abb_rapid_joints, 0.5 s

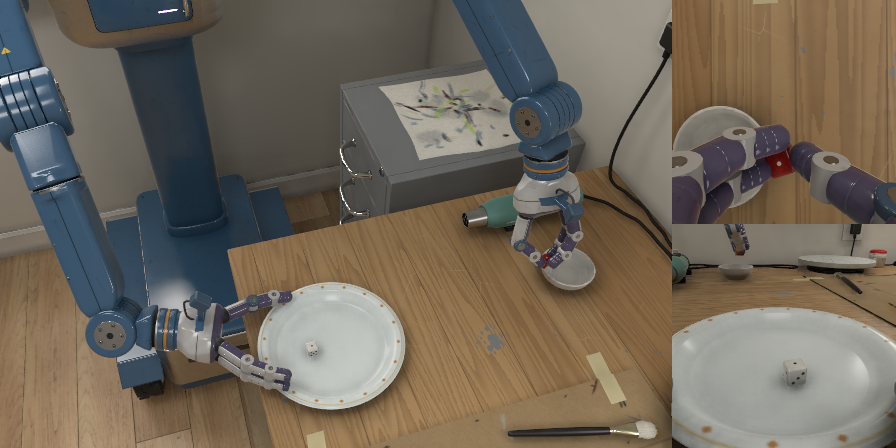R joints 81 -10 43 104 -67 -59, 668 97 32, 26 95 -15, 97 -25 8, 126, tips 0 -75 145, 12 74 147, -12 74 147. L joints 115 31 59 -13 -34 65, 679 510 82, 31 9 -95, -6 -99 -11, 4, tips 0 12 145, 12 -5 144, -12 -14 147. Torso joints 680. Camera 1182 30 823, -65 19 -73, 28 96 0
T_ROB_R: MoveAbsJ [80.5,-9.8,43.0,104.5,-67.2,-59.3], vmax, fine, tool0;
T_ROB_R: g_MoveTo 126.1;
T_ROB_R: Set_thumb [0.0,-75.2,145.4];
T_ROB_R: Set_index [11.5,73.7,146.7];
T_ROB_R: Set_middle [-11.5,74.0,146.6];
T_ROB_L: MoveAbsJ [114.9,31.2,59.3,-13.3,-33.8,64.8], vmax, fine, tool0;
T_ROB_L: g_MoveTo 3.9;
T_ROB_L: Set_thumb [0.0,11.6,144.6];
T_ROB_L: Set_index [11.5,-4.7,143.7];
T_ROB_L: Set_middle [-11.5,-14.1,147.0];
Set_torso [680.0];

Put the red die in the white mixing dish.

T_ROB_R: MoveAbsJ [80.1,-9.8,42.7,104.3,-67.0,-59.5], vmax, fine, tool0;
T_ROB_R: Set_thumb [0.0,-74.9,145.6];
T_ROB_R: Set_index [11.5,73.6,146.8];
T_ROB_R: Set_middle [-11.5,73.9,146.3];
T_ROB_L: MoveAbsJ [103.7,33.7,41.7,-3.3,-40.9,55.7], vmax, fine, tool0;
T_ROB_L: g_MoveTo 0.0;
T_ROB_L: Set_thumb [0.0,5.2,141.2];
T_ROB_L: Set_index [11.5,-4.6,143.7];
T_ROB_L: Set_middle [-11.5,-1.1,142.0];
